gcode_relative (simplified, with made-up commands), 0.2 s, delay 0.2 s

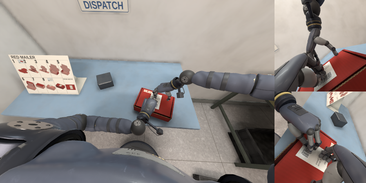R 473 -68 900, -6 -13 -99, 11 98 -13, 66, tips 15 7 124, 21 87 125, 5 88 125, -12 88 122, -28 90 109. L 422 -22 892, 60 -15 -79, -77 18 -62, 0, tips 16 -47 123, 24 -54 126, 6 -52 125, -10 -43 56, -22 -42 51. Base. Camera 119 16 1438, 56 14 -82, 24 -97 0

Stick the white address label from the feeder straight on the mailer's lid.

T1 G91 G1 X0.0 Y0.0 Z0.0 A0.0 B0.0 C0.0 S71.4
T2 G91 G1 X-0.1 Y13.7 Z2.8
